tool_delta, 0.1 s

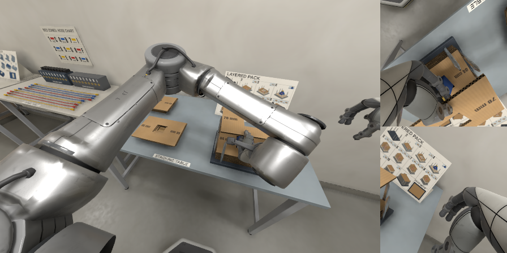R 547 290 319, 1 100 8, 33 -8 94, 56, tips 13 15 134, 26 87 135, 7 87 135, -11 43 71. L 208 346 335, 28 7 96, 2 -100 7, 2, tips 17 -38 134, 26 -56 134, 6 -56 135, -11 -46 60. Base. Head 14 41. Camera 554, 0 66 75, 100 0 0

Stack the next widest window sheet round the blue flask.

R499500500500500500501t500500500i500500500m500499500r500500500 L499500500500500500498t497478491i498506497m500507497r500501501 B500500500 E499500
